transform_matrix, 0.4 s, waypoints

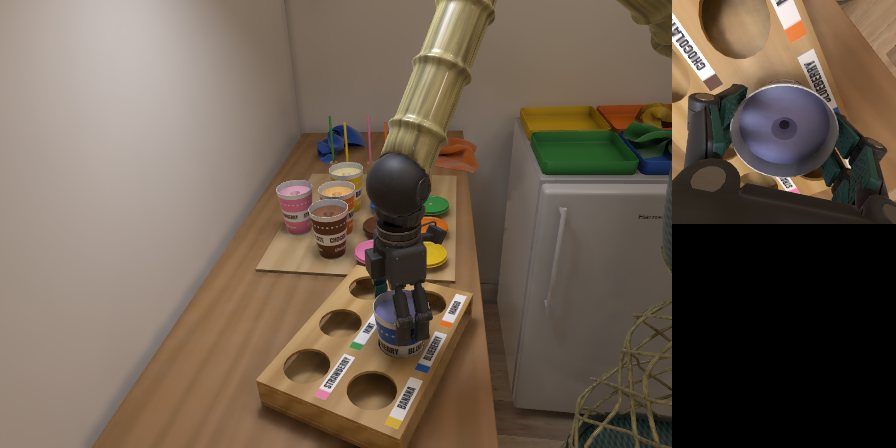R 632 239 912, 0 0 -100, -47 88 0, 84. Camera 555 854 1438, 23 -84 -49, -97 -22 -8
matrix: -0.881 -0.472 0.000 0.632 -0.472 0.881 -0.003 0.239 0.001 -0.003 -1.000 0.912; gripper: 0.084

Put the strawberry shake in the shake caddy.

matrix: -0.885 -0.466 0.001 0.632 -0.466 0.885 -0.003 0.239 0.001 -0.003 -1.000 0.913; gripper: 0.104
